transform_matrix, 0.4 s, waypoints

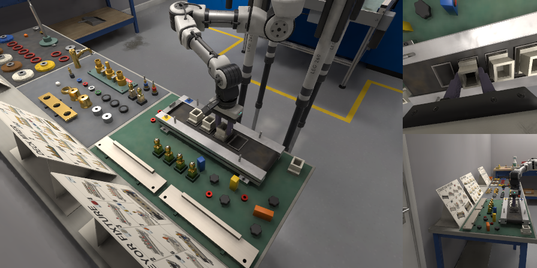R 586 11 91, 0 0 -100, -2 -100 0, 37. Base. Camera 1120 324 715, -54 -42 -73, -61 79 0
matrix: 1.000 -0.016 0.003 0.586 -0.016 -1.000 0.002 0.011 0.003 -0.003 -1.000 0.091; gripper: 0.037
base: 0.000 0.000 0.000

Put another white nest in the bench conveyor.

matrix: 1.000 -0.016 0.003 0.585 -0.016 -1.000 0.003 0.011 0.003 -0.003 -1.000 0.085; gripper: 0.027
